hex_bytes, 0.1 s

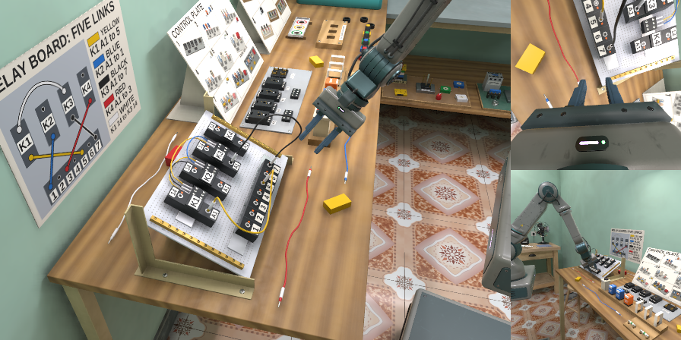R 124 603 829, -60 80 -10, -74 -50 44, 36. Base. Camera 708, -1 64 77, 100 1 0

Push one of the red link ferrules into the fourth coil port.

80A7CB855880714720ACB800800800
